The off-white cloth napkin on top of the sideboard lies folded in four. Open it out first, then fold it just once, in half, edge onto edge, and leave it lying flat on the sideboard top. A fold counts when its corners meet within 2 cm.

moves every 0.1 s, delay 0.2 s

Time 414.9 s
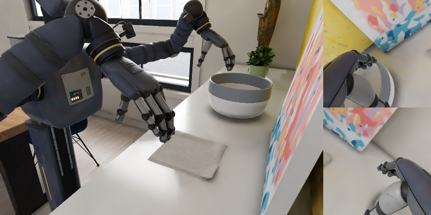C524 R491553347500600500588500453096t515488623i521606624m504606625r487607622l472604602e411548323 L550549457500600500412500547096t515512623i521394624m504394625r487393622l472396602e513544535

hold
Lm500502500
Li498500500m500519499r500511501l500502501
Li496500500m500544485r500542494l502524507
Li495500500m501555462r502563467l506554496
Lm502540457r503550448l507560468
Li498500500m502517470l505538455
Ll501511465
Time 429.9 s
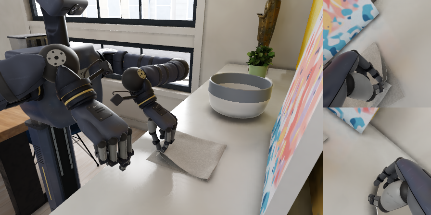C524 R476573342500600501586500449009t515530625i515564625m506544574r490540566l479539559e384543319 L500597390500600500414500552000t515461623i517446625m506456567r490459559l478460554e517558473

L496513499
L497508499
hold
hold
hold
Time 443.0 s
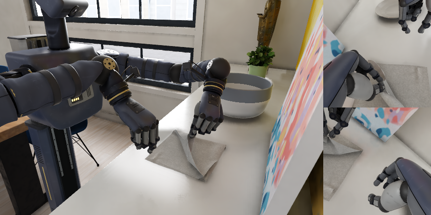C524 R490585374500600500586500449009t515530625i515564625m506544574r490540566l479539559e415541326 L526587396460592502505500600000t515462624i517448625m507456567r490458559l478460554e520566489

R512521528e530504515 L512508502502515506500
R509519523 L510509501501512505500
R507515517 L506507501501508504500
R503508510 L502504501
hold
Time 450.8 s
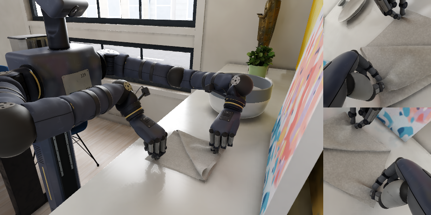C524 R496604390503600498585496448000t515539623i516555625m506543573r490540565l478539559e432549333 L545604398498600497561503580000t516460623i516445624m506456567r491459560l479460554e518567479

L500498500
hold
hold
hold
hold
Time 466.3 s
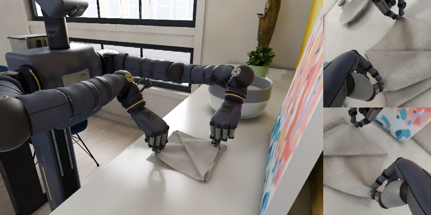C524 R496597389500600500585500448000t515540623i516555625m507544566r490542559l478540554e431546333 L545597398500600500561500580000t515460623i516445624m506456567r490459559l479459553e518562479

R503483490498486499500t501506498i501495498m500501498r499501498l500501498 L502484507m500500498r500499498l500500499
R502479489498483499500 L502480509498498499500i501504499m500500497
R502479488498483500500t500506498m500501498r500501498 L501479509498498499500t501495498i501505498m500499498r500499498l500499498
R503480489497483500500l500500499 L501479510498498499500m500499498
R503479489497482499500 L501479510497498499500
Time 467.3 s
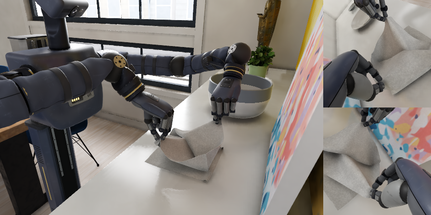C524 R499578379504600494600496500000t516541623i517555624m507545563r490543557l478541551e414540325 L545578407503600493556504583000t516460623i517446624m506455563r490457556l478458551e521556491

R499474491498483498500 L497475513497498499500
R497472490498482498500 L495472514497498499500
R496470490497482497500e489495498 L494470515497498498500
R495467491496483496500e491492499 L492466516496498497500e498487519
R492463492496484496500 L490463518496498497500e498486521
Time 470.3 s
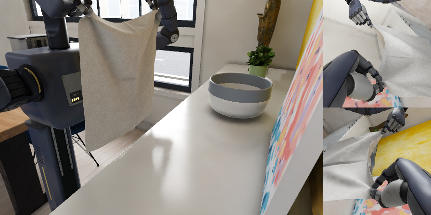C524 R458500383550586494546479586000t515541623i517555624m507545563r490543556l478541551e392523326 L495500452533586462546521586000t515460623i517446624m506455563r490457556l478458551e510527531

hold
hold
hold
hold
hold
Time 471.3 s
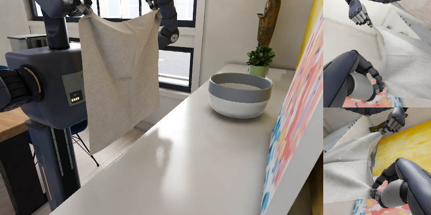C524 R458500383550586494546479586000t515541623i517555624m507545563r490543556l478541551e392523326 L495500452533586462546521586000t515460623i517446624m506455563r490457556l478458551e510527531

hold
hold
hold
hold
hold
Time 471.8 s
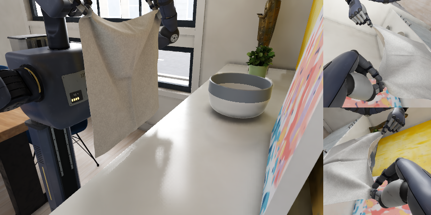C524 R458500383550586494546479586000t515541623i517555624m507545563r490543556l478541551e392523326 L495500452533586462546521586000t515460623i517446624m506455563r490457556l478458551e510527531

hold
hold
hold
hold
hold
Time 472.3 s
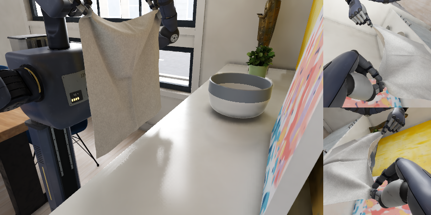C524 R458500383550586494546479586000t515541623i517555624m507545563r490543556l478541551e392523326 L495500452533586462546521586000t515460623i517446624m506455563r490457556l478458551e510527531

hold
hold
hold
hold
hold
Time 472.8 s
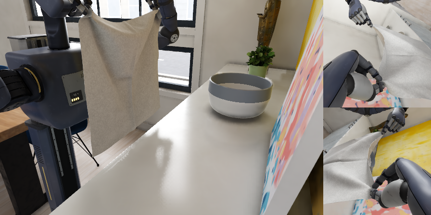C524 R458500383550586494546479586000t515541623i517555624m507545563r490543556l478541551e392523326 L495500452533586462546521586000t515460623i517446624m506455563r490457556l478458551e510527531

hold
hold
hold
hold
hold
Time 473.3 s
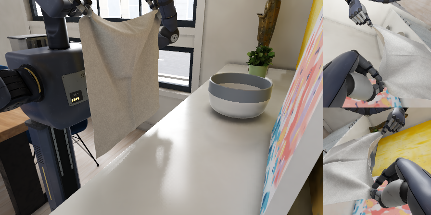C524 R458500383550586494546479586000t515541623i517555624m507545563r490543556l478541551e392523326 L495500452533586462546521586000t515460623i517446624m506455563r490457556l478458551e510527531

hold
hold
R512508494499500500500 L512508493501500499500
R524517487 L524517487
R532524483499500500500 L532524482502500498500
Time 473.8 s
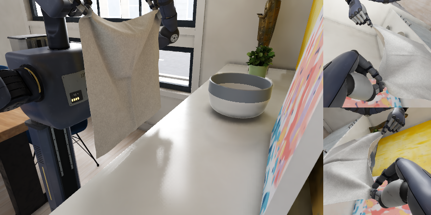C524 R461502381550586494546480586000t515541623i517555624m507545563r490543556l478541551e393524325 L498502451534586462547520586000t515460623i517446624m506455563r490457556l478458551e510528531

R535527481498500500500e505513496 L534527481502500497500
R533530483497501499500 L531529482503500497500e505514498
R529531485497501499500 L529531484503499496500
R527532485497500499500 L528532484503499495500
R529533484497500499500 L528533484504500495500
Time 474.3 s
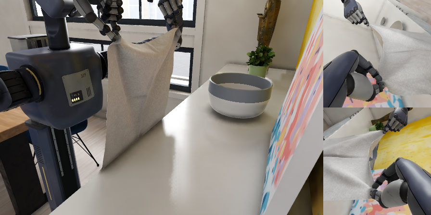C524 R477516372550586490547483587000t515541623i517555624m507545563r490543556l478541551e396531323 L514516442538586466547514587000t516460623i517446624m506455563r490457556l478458551e514536529

R530533484497501499500 L529533483504500496500
R530532484496501499500 L529532483504500495500
R530531484496500499500 L529532483504500495500
R530532485496500500500e510510500 L529531483505500495500e504508491
R530532485496500500500 L529532483505500494500
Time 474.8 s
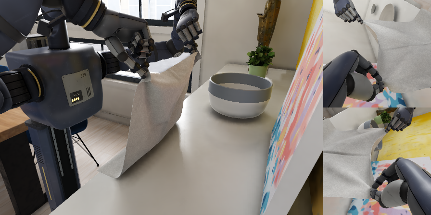C524 R493534363551584485547487587000t515541623i517555624m507545563r490543556l478541551e401540322 L530534433545585473548503588000t516460623i517446624m506455563r490457556l478458551e517544525

R530531484496500499500 L529531483504500494500
R530532484497501499500 L529532483504500495500
R530533484497501499500 L529532483504500495500
R529532484496500499500 L529532483504500495500
R529532485497500499500e516509504 L529533484503500496500
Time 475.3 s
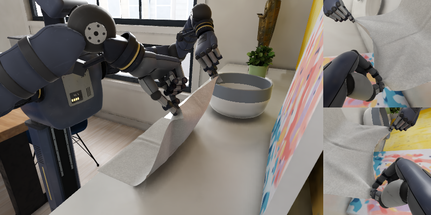C524 R510552354551583479547493588000t515541623i517555624m507545563r490543556l478541551e408546322 L547552424553583481547490588000t516461623i517446624m506455563r490457556l478458551e519549518

R529532485497500499500 L529533484503500496500
R529532485497500499500 L529533484503500496500e503507483
R529533485497500499500 L528532484503500496500
R528535485497500499500 L527534484503500496500
R527536486 L526536485502500497500
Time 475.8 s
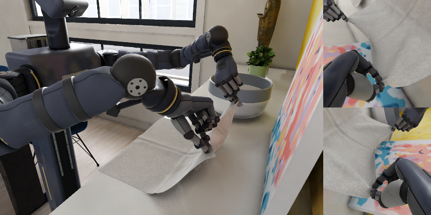C524 R527570346552581474547497588000t515541623i517555624m507545563r490543556l478541551e418552325 L564570415558580486547481586000t516461623i517446624m506455563r490457556l478458551e521554508

R526536486499500499500 L525536486501500497500
R524537487498500499500 L524538487501500498500
R522537488 L522538488501501498500
R519535490 L519535489
R515532492 L515531491500500499500
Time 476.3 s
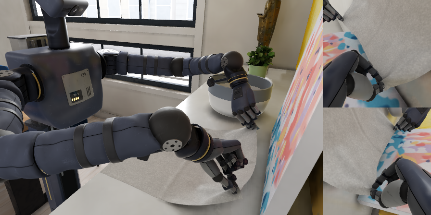C524 R541591338553580472547500588000t515541623i517555624m507545563r490543556l478541551e429562331 L578591408562578488546476585000t516461623i517446624m506455563r490457556l478458551e521562497

R511525495 L511524494
R507517497 L507517497
R503508498 L503508499
hold
hold
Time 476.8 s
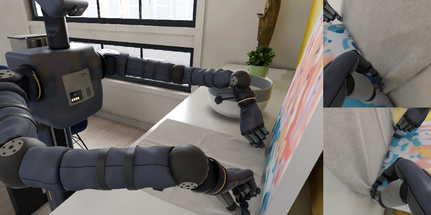C524 R546603335553580472547499588000t515541623i517555624m507545563r490543556l478541551e434568336 L583603405562577488546476585000t516461623i517446624m506455563r490457556l478458551e520567491

hold
hold
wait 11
R500499500 L500499500
R500497500t500502499i500497499m500499501r500500501l501500501 L500497500t500497499i500502499m500501501r500500501l501501501
R499491501t500494500i499504500m500498504r500498504l501498503e499491497 L499491500t500505501i499495501m500503504r500503503l501502503
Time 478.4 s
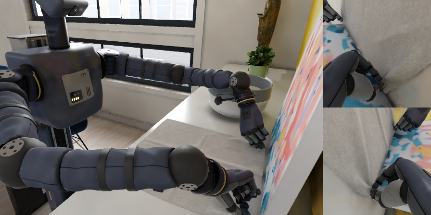C524 R546603335553580472547500588000t515541623i517555624m507545563r490543556l478541551e434568336 L583603405562577488546476585000t516461623i517446624m506455563r490457556l478458551e520567491

R497486502t500488501i499510501m500499507r500496506l501497505e497489496 L497486501t499511501i498489501m500501509r500503506l501503506e502491504
R491478504500501501500t500487501i499511501m500499509r500498507l500498506 L491479505500499501500t499512501i498488501m500500506r500501507l501502506
R484473508501500503500i499508501 L485472509500499503500i499492501m500500503l500501505
R475471513503500505500r500501503l500501503 L477471516501499505500m500500502r500499503l500500503
R467473517504500506500m499500502l501500502 L469472520501499508500r500500502
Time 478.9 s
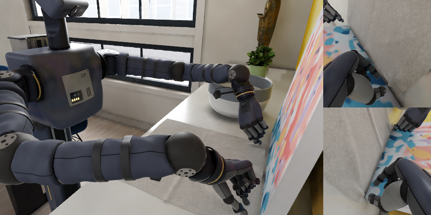C524 R542594337552581472547500588011t515528624i515565625m507543573r490540564l478539558e431562333 L579594407561579489546477586011t515472624i515435625m507456571r490460564l479461558e521563495

R461480520504500508500r500500501 L464481523501498510500m500500502
R458489522505500510500e475490487 L461488525502498511500m500500502e499496529
R457495522506500511500e475492489 L459495527502498513500e498497530
R457499522507500511500e477495490 L459499527502498514500
R457500523507500512500e479497492 L459501526502498515500
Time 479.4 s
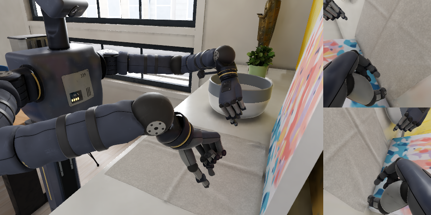C524 R521585348538590479548500588013t515527624i515566626m506543574r490540566l479539560e418557325 L559585419546588493547483587013t515473624i515433625m507457574r490460566l479461560e521560511

R456501523507500513500e480498493 L459501526502498515500
R456501523507499512500e481499494 L459501527502499515500
R457501523507499511500e480499494 L459502527502499514500
R456502523506500511500e478499495 L459502527502499513500
R456504523505500510500e477499495 L458503526502499512500
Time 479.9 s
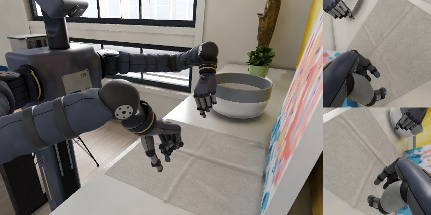C524 R496585361519598490547500588013t515527624i515566626m506543574r490540566l479539560e405556321 L536585434523597497547492588013t515473624i515433625m507457574r490460566l479461560e517562526

R457509523505500509500 L459509526502500511500
R459513522505500508500 L461514525501500510500
R463517519504500506500 L465517522501500508500
R469518517503500505500 L470518519501500506500
R475516513502499504500 L476516515501500505500
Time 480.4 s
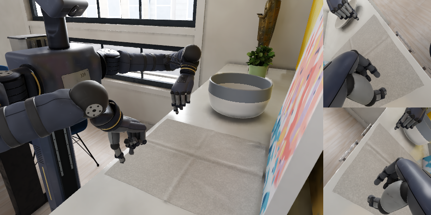C524 R473591373504600498548500588013t515527624i515566626m506543574r490540566l479539560e392557319 L514591448505600499547498588013t515473624i515433625m507457574r490460566l479461560e510564541

R482512509 L482512511
R490507505501500501500 L490507506500500502500
hold
hold
hold
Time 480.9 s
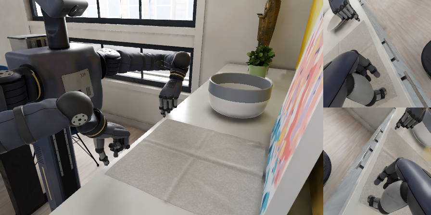C524 R464596378500600500547500588013t515527624i515566626m506543574r490540566l479539560e386559319 L505596453500600500547500588013t515473624i515433625m507457574r490460566l479461560e505566548

R500507500502500499500 L500507502498500501500
R500514499504500498500 L499513505496500502500
R499515499 L499514504
R500513500 L500513501
R500511500e499500500 L500511500
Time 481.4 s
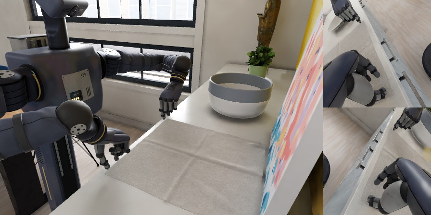C524 R464601377502600504547496588013t515527624i515566626m506543574r490540566l479539560e384561319 L505600454498600496547504588013t515473624i515433625m507457574r490460566l479461560e503567551

R500508500 L500508500
R500503500 L500504500
Rt500500501
Lt501500500
hold
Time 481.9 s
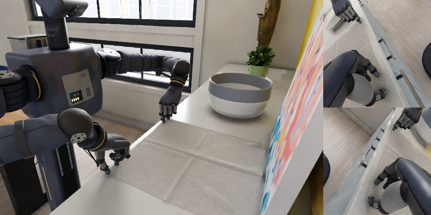C524 R464604377502600504547496588012t515527625i515566626m506543574r490540566l479539560e384561319 L505604454498600496547504588013t514473624i515433625m507457574r490460566l479461560e503568551

Rt500504500i500495500 Lt501496500i500505500
R501503501t500506500 L500501498
R501503502i500494500 L499501497i501506500
R502502503t500505500i501494500 L499501497t500496500i501506500
R502502503t501505500i501494500 L499501497i501506500
R502502503t500505500i501494500 L499501497t500496500i500506500
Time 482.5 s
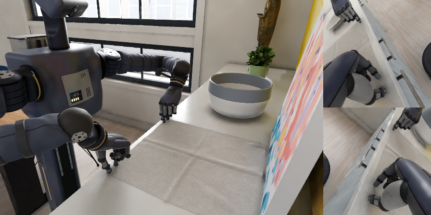C524 R465604378502600504547496588003t515533625i516559626m506543574r490540566l479539560e385561319 L505604453498600496547504588005t515468624i516441626m507457574r490460566l479461560e503568551

R502502503t500505500i500494500 L498501497t500496500i500506500
R502502503t500506500i501494500 L498501497t500496500i501506499
R502502503t500506500i501493499 L499501497t500496500i501507498
R502502503t500506500i501494499 L499501497t500496500e501498500
Rt500507499 L499501497t500495500e501498500
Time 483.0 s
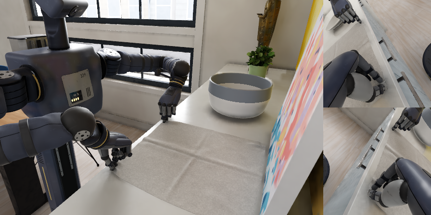C524 R466604380502600504547496588000t515539625i517551626m506543574r490540566l479539560e386562319 L504604452498600496547504588000t515464625i517449625m507457574r490460566l479461560e504569549

R501503502t500508499 Lt500494500e501499499
Rt501506498m500500499l500500499 Lt500493499
Rt501510496i501492497m501500497r500500498l500500498 Lt501498499
R500502500t502513496i502488496r500500497l501500497 Lt501494498i500501499
R500498500m500500497r500500497 L500498500t501490497i501506498m500500499r500500499l500500499
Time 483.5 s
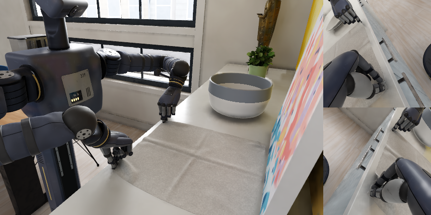C524 R466604380502600504547496588000t514541625i517552625m506543573r490540565l479539559e387562319 L504604451498600496547504588000t514463625i517448625m507457574r490460566l479461560e504568549

R500493500499500501500m500500497r500500497l501501497 L500492500501500500500t501486496i501508497m500500497r500500497l501500497
R501484500498500501500t502512496m500500497r500500497 L500484499503500499500
R500479501497500502500m500500497r500500497l500500498 L499480499503500498500m500500497r500500497l501499497
R500486500m500500497r500500497l500500498 L499486500m500500497r500500497l501500497
R500496500m500500497l500500498 Lm500500497
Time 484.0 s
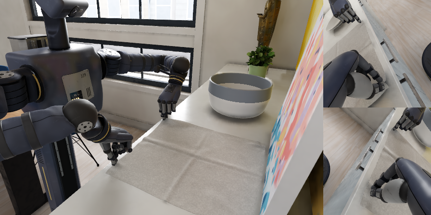C524 R466597380500600500547500588000t514541625i517551625m506543568r490540560l479539555e389559319 L504597451500600500547500588000t514462625i516447626m507456570r490460562l479461556e506566547

Rt501503499i499499500m500501498r500501499l500501499 Lm500500497r500500497l500500498
Rt501502499m500500502r500501502l500501502 Lm500500497l500500498
Ri500499500m500500505r500501504l500500504 Lm500500497r500499497
Rt501504498m500500506r500500504 Lm500500497l500499498
Rt501506498i501497499r500500503
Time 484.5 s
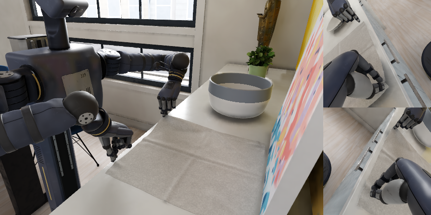C524 R466597380500600500547500588000t514540625i517551626m506543568r490541561l479540555e389559319 L504597451500600500547500588000t514462625i516447626m507456566r490460559l479461553e506566547

Rm500500501r500500501 Lm500499498r499499499
Rt501506498i501495498m500500499r500500499l500500499 Lr499499499l500499499
Rm500500498r500500498
Rm500500497 Lr500499499
Rt501505498r500501498l501500499 Ll500499500
Ri501496499 Lr500499499
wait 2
